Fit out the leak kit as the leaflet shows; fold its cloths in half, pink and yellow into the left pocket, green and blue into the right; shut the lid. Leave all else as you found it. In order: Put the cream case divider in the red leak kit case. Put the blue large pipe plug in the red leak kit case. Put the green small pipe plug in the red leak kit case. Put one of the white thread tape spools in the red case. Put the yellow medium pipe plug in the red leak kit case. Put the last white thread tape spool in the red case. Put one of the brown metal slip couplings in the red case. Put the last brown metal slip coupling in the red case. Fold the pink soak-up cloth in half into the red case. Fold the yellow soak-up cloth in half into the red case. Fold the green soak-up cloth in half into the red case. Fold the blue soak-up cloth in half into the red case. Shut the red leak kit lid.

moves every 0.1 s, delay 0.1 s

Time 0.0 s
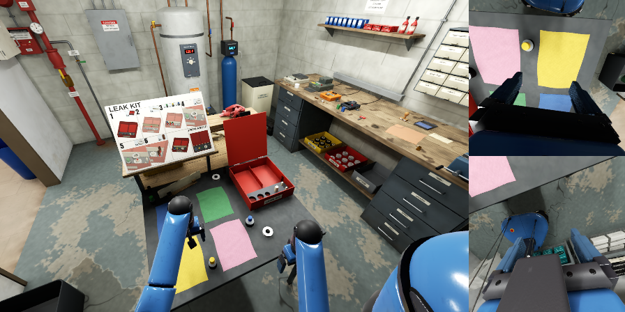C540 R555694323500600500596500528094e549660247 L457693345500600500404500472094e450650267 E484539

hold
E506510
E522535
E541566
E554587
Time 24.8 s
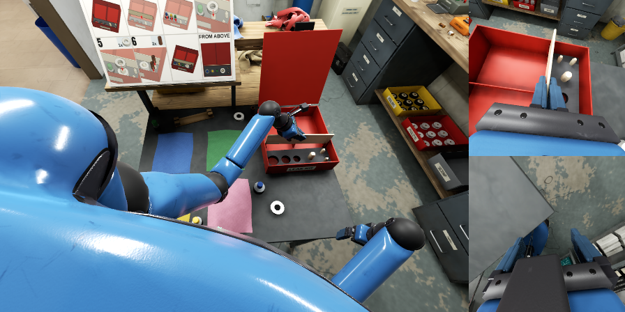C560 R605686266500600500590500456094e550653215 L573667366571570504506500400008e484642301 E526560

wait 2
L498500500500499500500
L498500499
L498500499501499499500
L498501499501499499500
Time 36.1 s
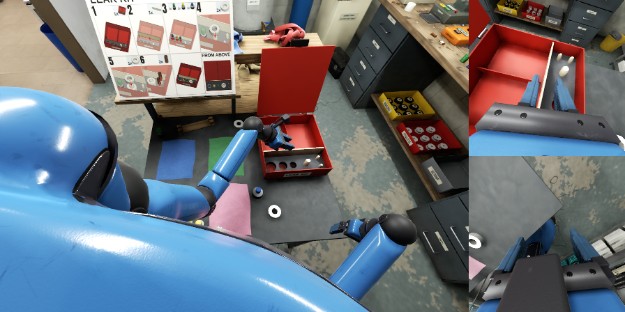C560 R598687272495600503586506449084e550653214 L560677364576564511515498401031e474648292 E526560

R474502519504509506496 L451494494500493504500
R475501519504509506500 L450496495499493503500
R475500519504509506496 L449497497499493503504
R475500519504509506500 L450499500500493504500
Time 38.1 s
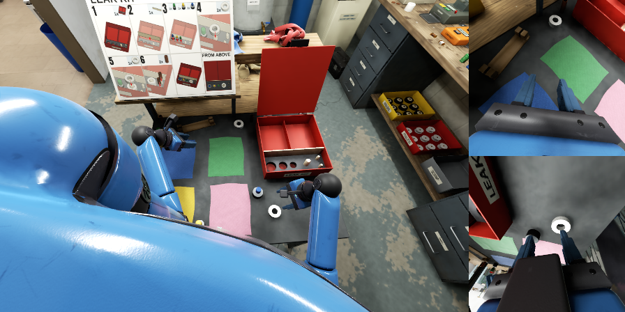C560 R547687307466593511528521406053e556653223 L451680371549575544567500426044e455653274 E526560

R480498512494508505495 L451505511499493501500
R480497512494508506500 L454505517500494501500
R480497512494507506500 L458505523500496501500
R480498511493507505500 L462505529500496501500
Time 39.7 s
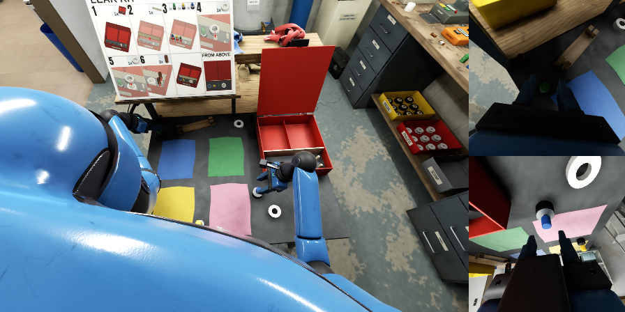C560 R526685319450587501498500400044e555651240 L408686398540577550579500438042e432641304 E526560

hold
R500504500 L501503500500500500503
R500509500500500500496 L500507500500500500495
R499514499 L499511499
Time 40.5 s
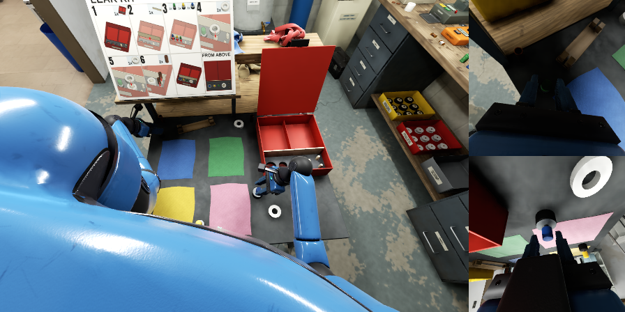C560 R525693319450587500498499400035e555651239 L408693398540576551578500438035e431641303 E526560

R500509500 L499508501
hold
R500501500500500500503 L500500500500500500503
hold
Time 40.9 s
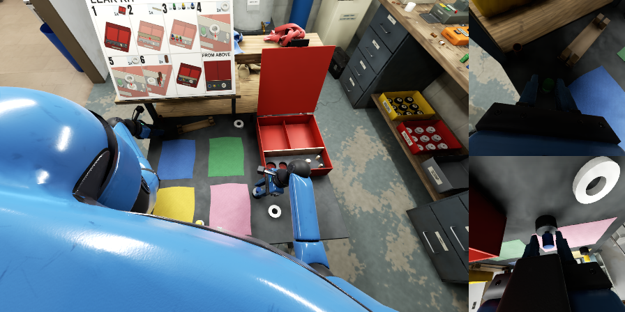C560 R525697319450587500498500400035e555651238 L408696398540576551578500438035e431641304 E526560

R500500500500500500465 L500500499500500500465
hold
hold
hold
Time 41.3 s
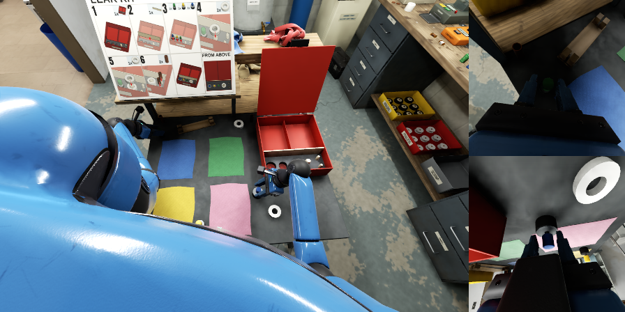C560 R525697319450587500498499400031e555651238 L408696398540576551578500438038e431641304 E526560

hold
hold
hold
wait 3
R500494500 L501490496
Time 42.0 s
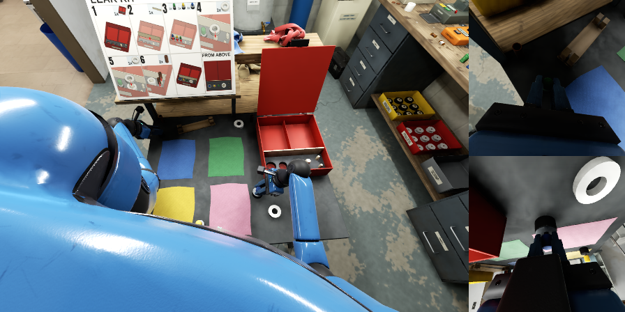C560 R525697319450587500498499400021e555651238 L408696398540576551578500438020e431641304 E526560

R501488500 L503482491500501500500
R502484500 L512483479500503500500
R503481501 L522487468500505500500
R505479502 L526491464500505499500
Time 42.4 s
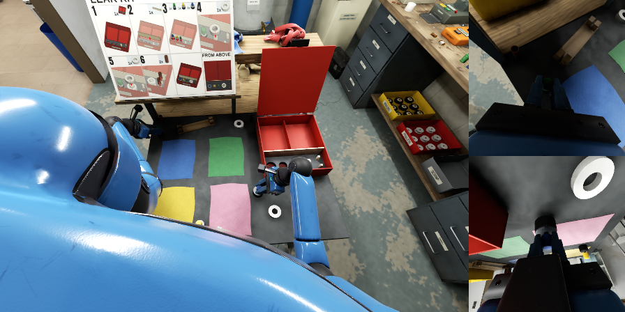C561 R526693319450587500498500400021e555651239 L410691393540577550577501436020e434644299 E526560

R506479503 L528493465500505499500
R508481504 L531493467500506500500
R511483506500500500500 L534491470499506500500
R513485507 L536489473499507499500
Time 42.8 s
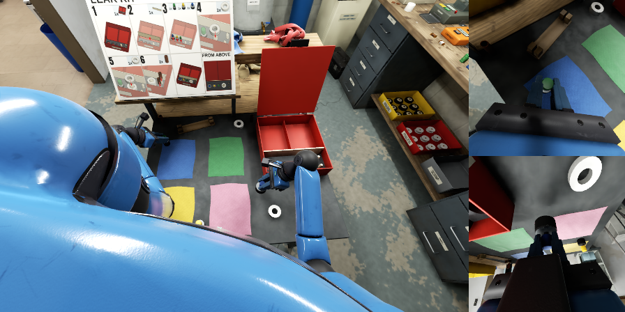C560 R528684320450587501498500400021e556651242 L422687378544577547572501431020e444650287 E526560

R514488508 L538488475500509499500
R515489508 L539488476500509499500
R517489508 L539488478500509499500
R518491509 L539487480500509499500
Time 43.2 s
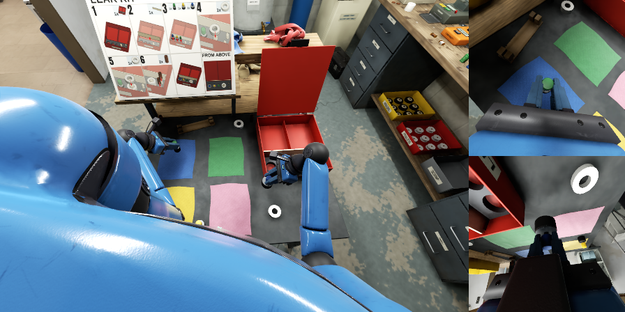C560 R535678324450587501498500400021e557649246 L438682367549577541564500423020e452653277 E526560

R518492510 L540486482500508499500
R514494508 L541486485500508500500
R510496505 L539487488500508500500
R505498502 L531490492500506499500
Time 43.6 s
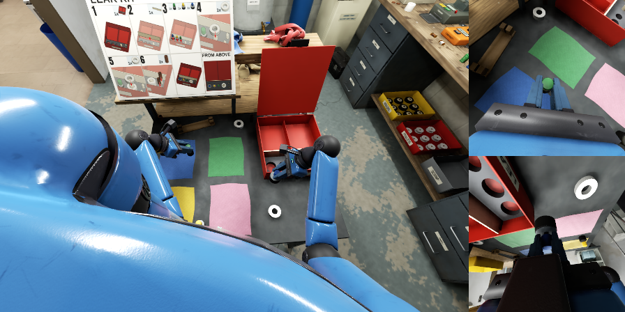C560 R542675328450586501498500400021e560647251 L456676359554577535554500416020e457653269 E526560

L521493495500504499500
L511497497
L503499499
hold
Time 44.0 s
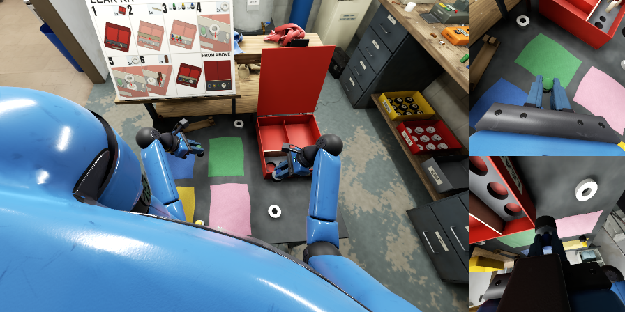C560 R543674328450587501498500400021e560647252 L466673356556577531548500412020e458653266 E526560

hold
R500500507
R500499514
R500499521
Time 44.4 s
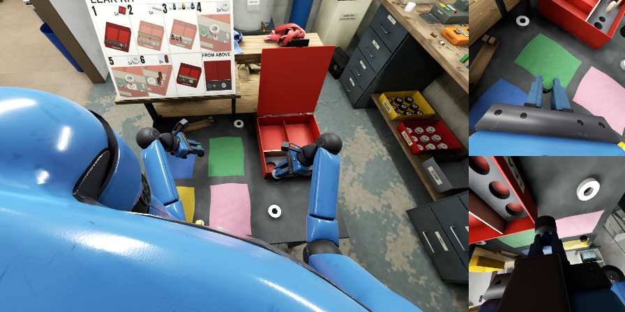C560 R543674331450587501498500400021e560647253 L466673356556577531548500412020e458653267 E526560

R500499527
R499499529
R498501528
R498509524
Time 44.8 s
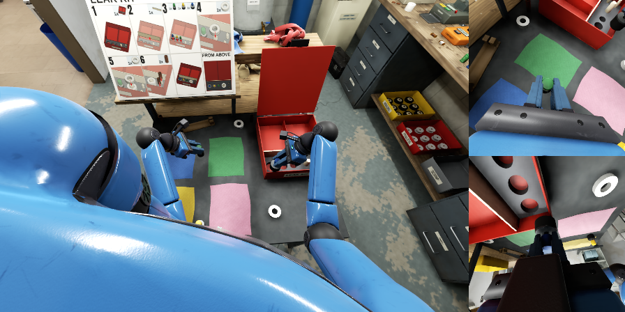C561 R543674342450586500498499400021e561642263 L466673356556577531548500413020e458653266 E526560

R499517519
R500524511
R500526504
R500522500
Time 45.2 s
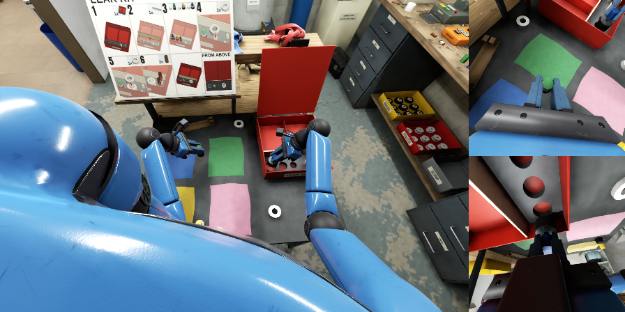C561 R542683349450587500498499400021e562638269 L466673356556577531548500412020e458653266 E526560

R500515499
R500507499
hold
hold
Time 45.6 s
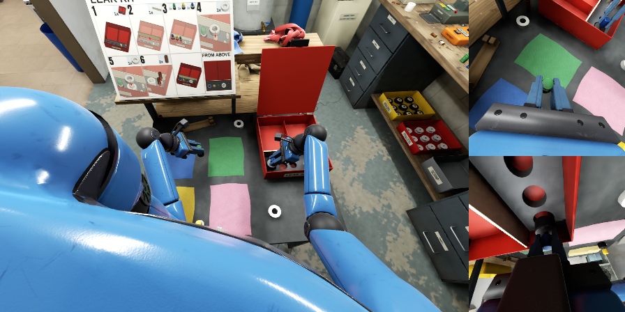C560 R542688349450587501498500400021e561638269 L466673356556577531548500412020e458653266 E526560

R500500500
R500502500
R500503500
R500503500
R500503500
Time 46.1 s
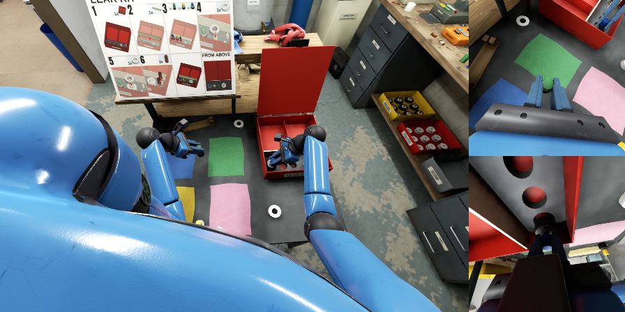C560 R542690349450587501498500400021e561638269 L466673356556577531548500412020e458653266 E526560

R500504500
R500504500
R500503500
R500499500
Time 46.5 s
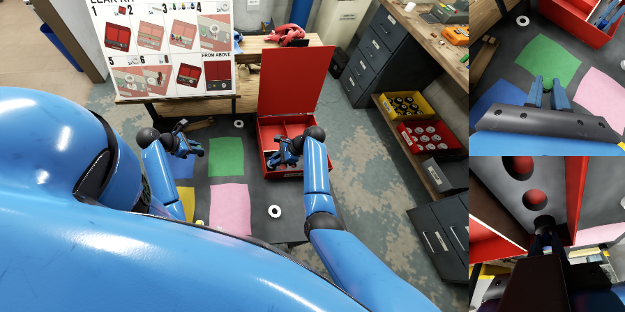C560 R542691349450586501498500400021e561638269 L466673356556577531548500412020e458653266 E526560

hold
hold
hold
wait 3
R501499500
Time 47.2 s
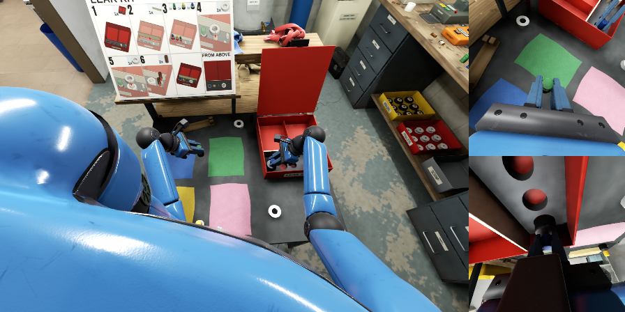C560 R542691349450587501498500400021e561638269 L466673356556577531548500412020e458653266 E526560

hold
R501500500
R501501500
R500503500
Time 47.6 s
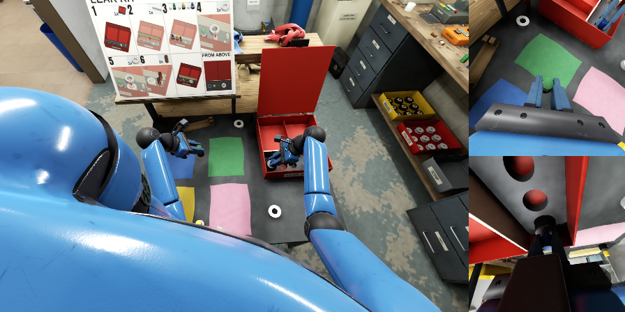C560 R543691349450587501498500400021e562638269 L466673356556577531548500412020e458653266 E526560

R500504500
R500504500
R500503500
R500504499
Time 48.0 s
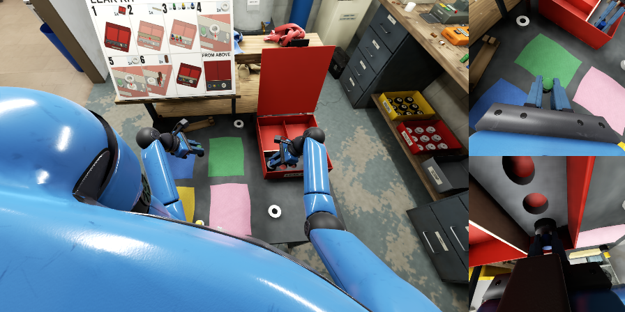C560 R543693349450587501498500400021e562638269 L466673356556577531548500412020e458653266 E526560

R500504499
R500504499
R500503500
hold
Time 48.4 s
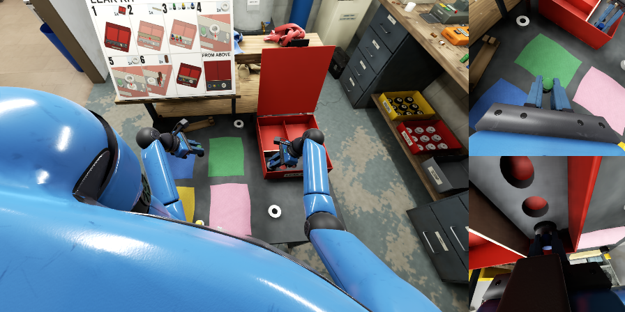C560 R543695349450587501498500400021e562638269 L466673356556577531548500412020e458653266 E526560

R500500500
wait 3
R500500500
R500501500
R500501500
R501502500
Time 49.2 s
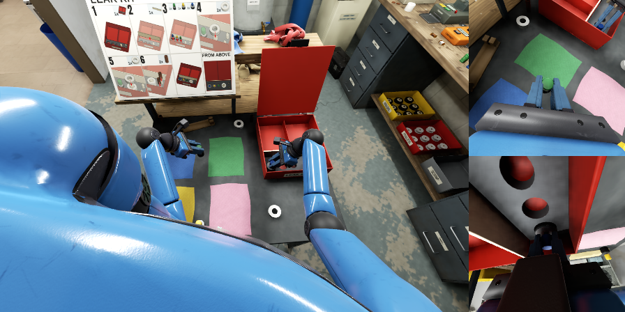C560 R543695349450587501498500400021e562638270 L466673356556577531548500412020e458653266 E526560

R500500500
hold
hold
hold
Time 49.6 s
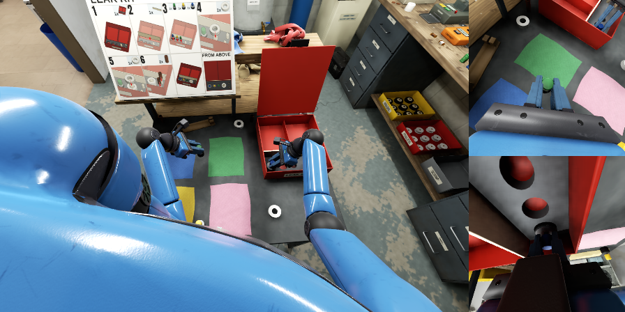C560 R543695349450587501498500400021e562638269 L466673356556577531548500412020e458653266 E526560

hold
hold
R500500500500500500514
R500500500500500500511
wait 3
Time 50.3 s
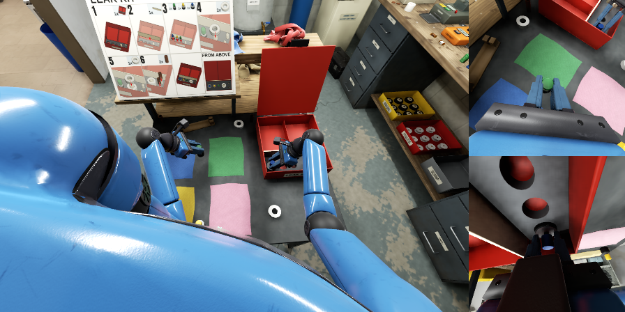C560 R543695349450587501498500400032e562638269 L466673356556577531548500412020e458653266 E526560

hold
R502489499
R506479500
R516475504
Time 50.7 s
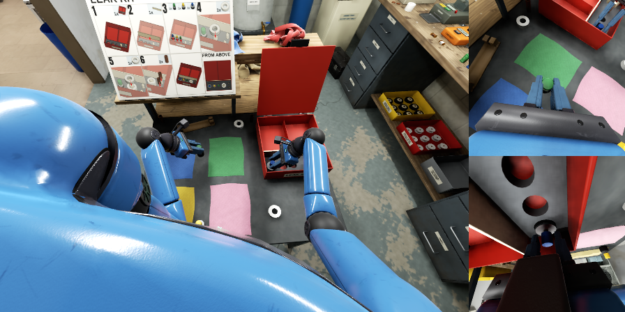C560 R543692349450587501498500400032e562638269 L466673356556577531548500412020e458653266 E526560

R526476509
R534482515
R539490518
R541495516
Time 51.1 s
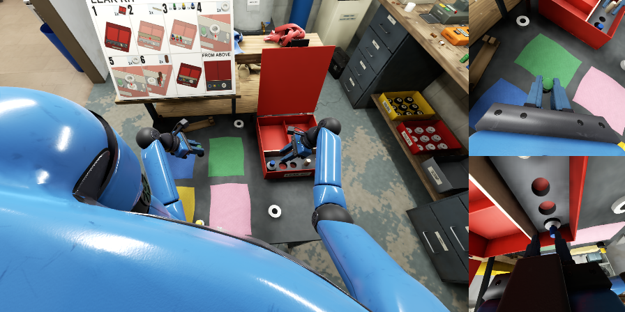C560 R556683354450587501498500400032e567634274 L466673356556577531548500412020e458653267 E526560

R542498514
R542502512
R540505511
R532506508
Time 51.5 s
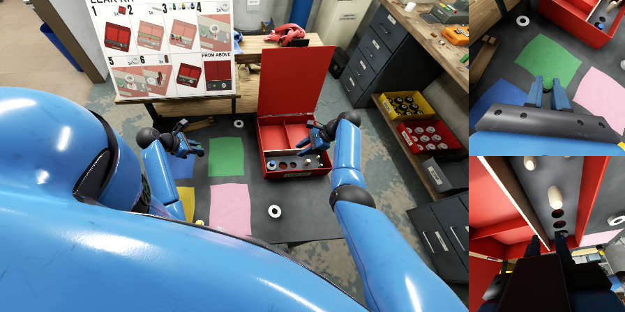C560 R574684360450586500498499400032e576623283 L466673356556577531548500412020e458653266 E526560

R522504506
R511503503
hold
R500500499
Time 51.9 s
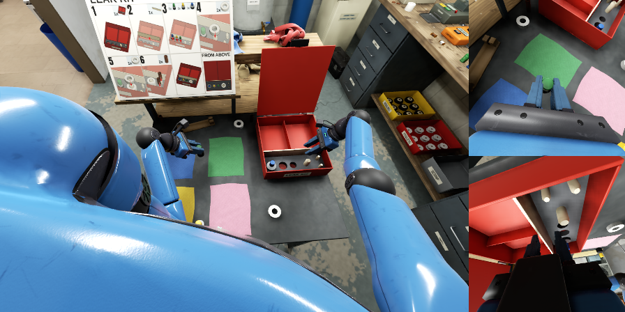C561 R582685362450586500498500400032e583612290 L466673356556577531548500412020e458653266 E526560

hold
hold
hold
R500502500
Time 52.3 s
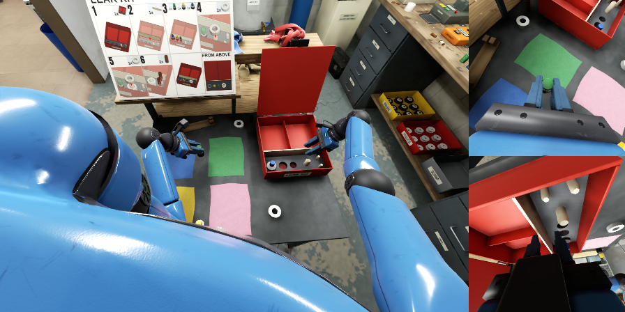C560 R582685362450587501498500400032e583613290 L466673356556577531548500412020e458653266 E526560

R499504500
R499504500
R500503500
R500502500
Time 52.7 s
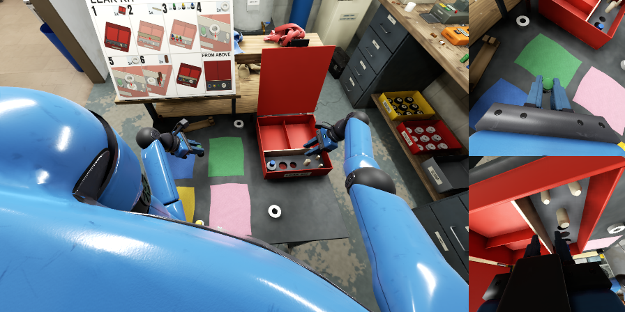C560 R582687362450587501498500400032e583612290 L466673356556577531548500412020e458653266 E526560

R501503499
R501504499
R501506499
R500507499
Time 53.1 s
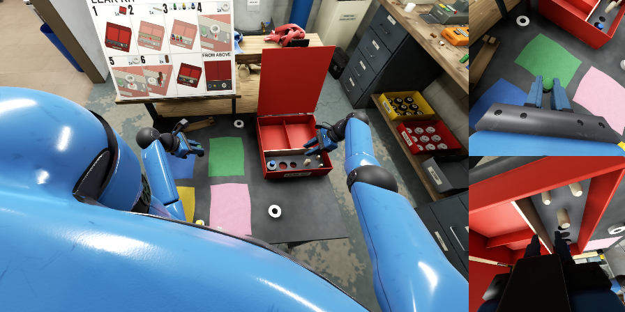C560 R582687363450586501498500400031e584611292 L466673357556576531548500412020e459653267 E526560

R501501501500500500500
R501501500
R500501500
hold
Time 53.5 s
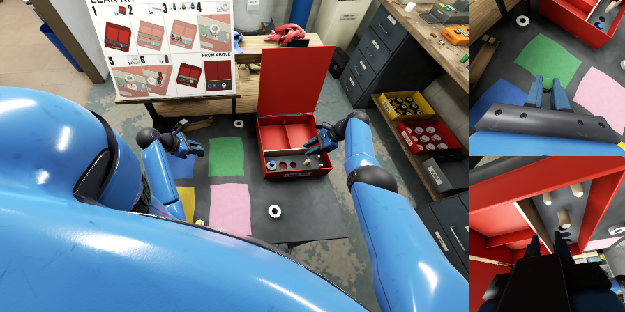C561 R582687363449586502499501400031e584611291 L466673356556577531548500412020e458653266 E526560

hold
hold
R499502498499501500500
R499503498
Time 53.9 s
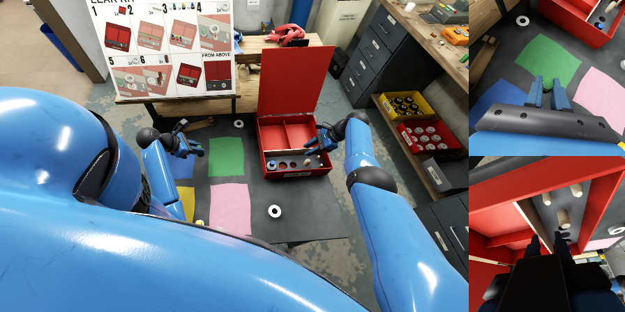C560 R582687363450586502498501400032e584611291 L466673356556577531548500412020e458653267 E526560

R499504499
R499505499
R499506498
R500507498
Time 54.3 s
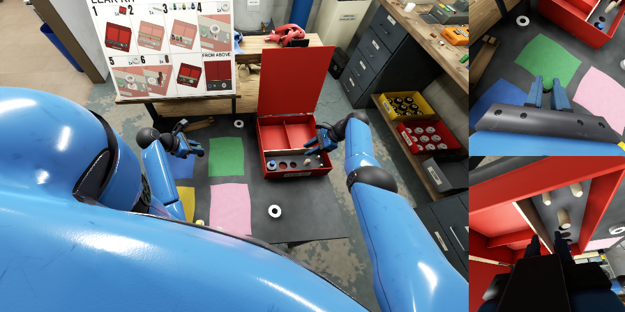C560 R582687363450586502498501400032e584611291 L466673357556576531548500412020e459653267 E526560

hold
R499508497
hold
hold
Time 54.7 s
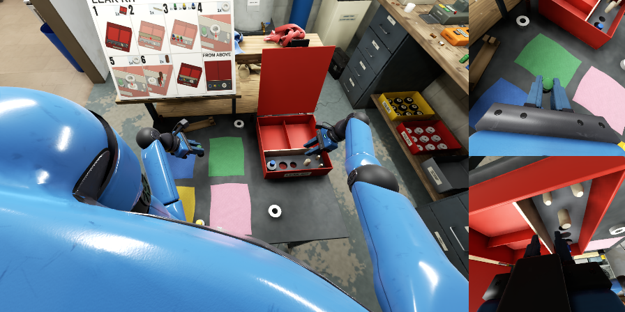C560 R583687363450586502498501400032e584610292 L466673357556576531548500412020e459653267 E526560

hold
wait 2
R500500497498500500505 L510499500500501500500
R500491496498500500508 L520498500500503500500
R499484492500500499500 L525498499500504500500
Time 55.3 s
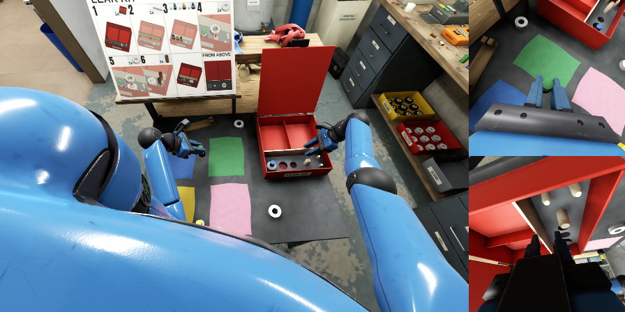C560 R583687362450586502498500400032e584612290 L469673356557577531547500412020e459653266 E526560

R499482487501499498500 L527498497500504500500
R497485480502499498513 L529498496500504500500
R495491472503500497500 L532499496500505499500
R494498466504500496504 L536500497500505499500
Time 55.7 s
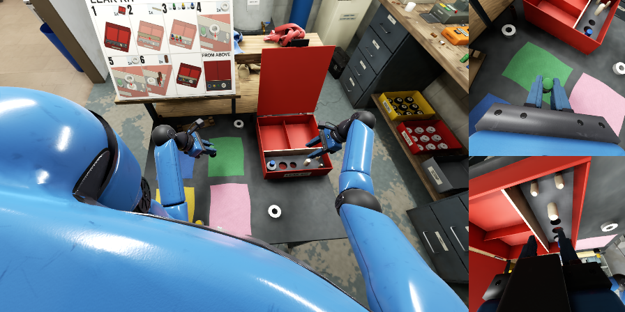C560 R582680356453588504498503400045e580625281 L481672355558577527542500409020e458653265 E526560

R493501464504499496500 L537500498500505500500
R492501464503499497505 L538499498500506500500
R491501464503499497500 L538499498500506499500
R489500465503499497504 L538499498501505499500
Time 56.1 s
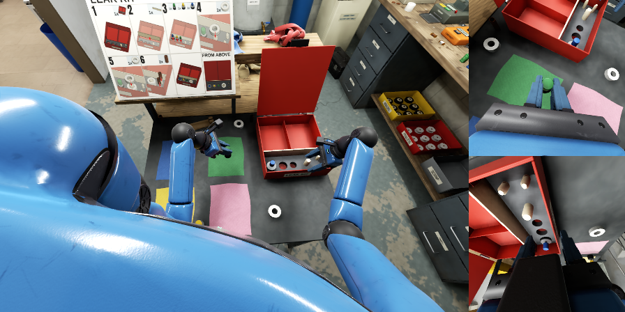C560 R578680340458590509499509400054e573640264 L498672354560577522534500406020e458653266 E526560

R487501465501499496500 L538499498501505500500
R485503466499498495504 L538499498500505500500
R483505468498498496500 L538499498500505499500
R481506469497499496504 L538501498500504499500
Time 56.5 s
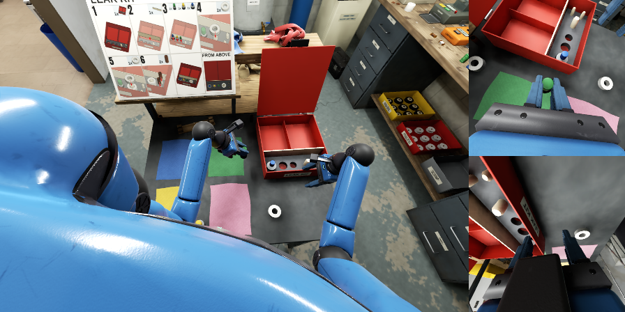C560 R573681325464593509502511401062e567648249 L515672353562577517526500404020e459653270 E526560

R478508471497499496500 L538501499500504500500
R476510473497499496503 L537501499500504500500
R475511474497499496500 L537502499500504499500
R473511475497499496503 L538502498500504499500
